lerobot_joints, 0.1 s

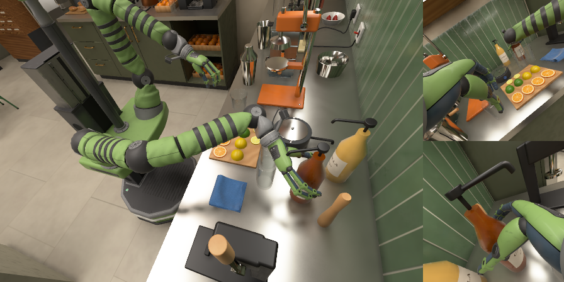R joints 8 69 60 57 44 -82 -25, 950 -188 142, 86 2 -50, 2 -100 0, 111, tips 15 -22 143, 23 104 144, 6 104 144. L joints -129 25 -123 138 -68 -12 63, 508 152 173, 41 -11 -91, -87 24 -42, 37, tips 15 -15 147, 23 -67 143, 6 -67 144. Torso joints 374. Camera 828 -546 707, -30 56 -77, 94 32 -14
{"right_j1.pos": 8.2, "right_j2.pos": 68.7, "right_j3.pos": 60.3, "right_j4.pos": 56.8, "right_j5.pos": 43.5, "right_j6.pos": -82.2, "right_j7.pos": -25.0, "right_grip.pos": 94, "right_thumb_x.pos": 15.0, "right_thumb_y.pos": -22.2, "right_thumb_z.pos": 142.9, "right_index_x.pos": 23.2, "right_index_y.pos": 104.3, "right_index_z.pos": 144.1, "right_middle_x.pos": 6.2, "right_middle_y.pos": 103.9, "right_middle_z.pos": 143.9, "left_j1.pos": -129.3, "left_j2.pos": 25.3, "left_j3.pos": -123.1, "left_j4.pos": 138.3, "left_j5.pos": -68.4, "left_j6.pos": -11.8, "left_j7.pos": 63.0, "left_grip.pos": 31, "left_thumb_x.pos": 15.2, "left_thumb_y.pos": -14.5, "left_thumb_z.pos": 146.5, "left_index_x.pos": 23.1, "left_index_y.pos": -66.6, "left_index_z.pos": 143.5, "left_middle_x.pos": 5.9, "left_middle_y.pos": -66.8, "left_middle_z.pos": 143.6, "t1.pos": 373.6}

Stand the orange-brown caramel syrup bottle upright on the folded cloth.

{"right_j1.pos": 7.8, "right_j2.pos": 69.3, "right_j3.pos": 60.0, "right_j4.pos": 55.5, "right_j5.pos": 43.2, "right_j6.pos": -81.5, "right_j7.pos": -25.1, "right_grip.pos": 95, "right_thumb_x.pos": 14.9, "right_thumb_y.pos": -23.2, "right_thumb_z.pos": 143.1, "right_index_x.pos": 23.2, "right_index_y.pos": 104.5, "right_index_z.pos": 144.1, "right_middle_x.pos": 6.2, "right_middle_y.pos": 104.1, "right_middle_z.pos": 143.9, "left_j1.pos": -129.4, "left_j2.pos": 25.3, "left_j3.pos": -123.2, "left_j4.pos": 138.3, "left_j5.pos": -68.4, "left_j6.pos": -11.8, "left_j7.pos": 63.0, "left_grip.pos": 32, "left_thumb_x.pos": 15.3, "left_thumb_y.pos": -14.4, "left_thumb_z.pos": 146.5, "left_index_x.pos": 23.0, "left_index_y.pos": -66.7, "left_index_z.pos": 143.4, "left_middle_x.pos": 5.9, "left_middle_y.pos": -66.9, "left_middle_z.pos": 143.6, "t1.pos": 373.7}
